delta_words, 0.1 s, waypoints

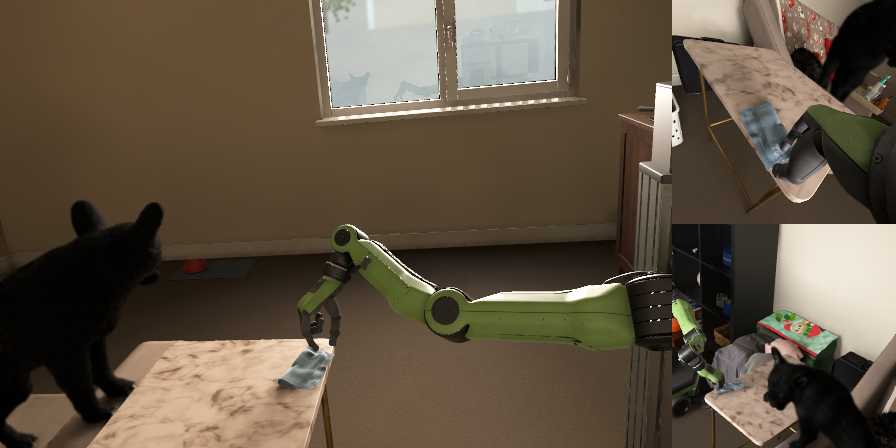R -86 592 1090, 7 98 -18, -93 0 -37, 11, tips 15 28 124, 15 66 125, 6 43 74, -10 41 66. Camera 1221, -3 29 96, 99 10 0

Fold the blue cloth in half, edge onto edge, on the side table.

R right 1 up 17 away 1 tipaway 2 open 1t500499500i499500501m500500500r500500500
